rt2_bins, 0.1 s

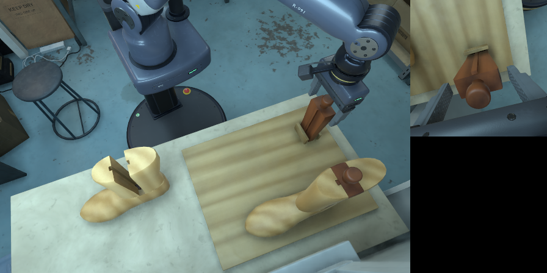R 549 273 158, 0 0 -100, -99 15 0, 85. Base. Camera 726 -116 708, -41 16 -90, 48 87 -7

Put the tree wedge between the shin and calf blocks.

0 128 128 126 128 128 128 58 128 128 128
